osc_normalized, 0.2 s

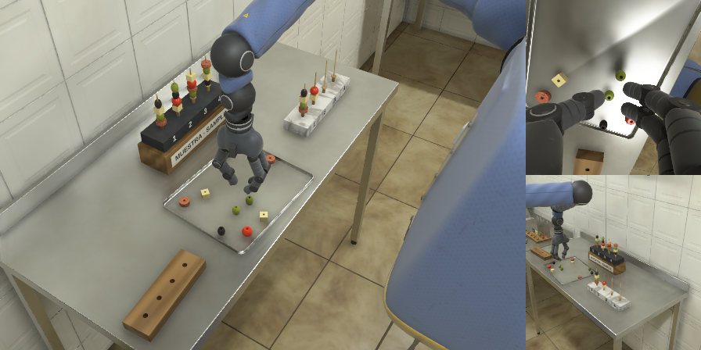R 634 -82 100, 0 -1 -100, -96 -27 1, 22, tips 0 -23 176, 15 22 178, -15 22 178. Base. Camera 46 667 1070, 41 -58 -71, -82 -58 0

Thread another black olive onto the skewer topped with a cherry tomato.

[-0.038, 0.282, -0.090, 0.003, -0.009, 0.035, 0.71, 0.000, 0.000, 0.000, 0.000, 0.000, 0.000, 0.000, 0.000, 0.000, 0.000, 0.000, 0.000]
